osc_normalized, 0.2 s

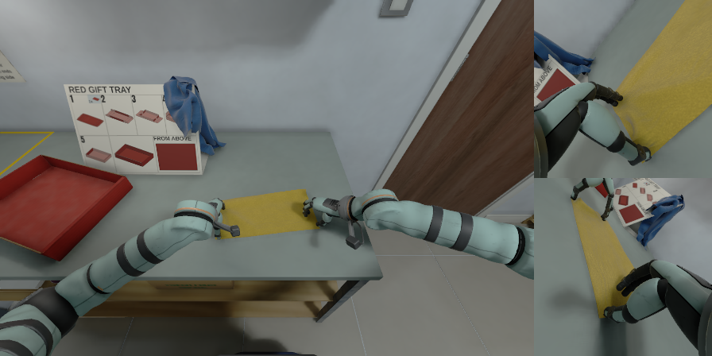R 500 -135 798, 13 16 -98, 64 74 21, 30, tips 14 18 105, 17 61 105, 4 60 105. L 492 138 791, 3 0 -100, -100 -6 -3, 81, tips 13 6 102, 18 -90 104, 3 -90 105. Base. Head 0 36. Camera 175 0 1315, 69 0 -73, 0 -100 0

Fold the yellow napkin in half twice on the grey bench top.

[0.002, -0.013, -0.004, 0.000, 0.000, 0.000, 0.15, -0.006, -0.001, -0.004, 0.000, 0.000, 0.000, 0.000, 0.000, 0.000, 0.000, 0.000, 0.000, 0.000, 0.000, 0.000, -1.00, 0.000, 0.000, 0.000, 0.000, 0.000, 0.000, 0.006, -0.002, 0.006, 0.000, 0.000, 0.000, 0.000, 0.000]
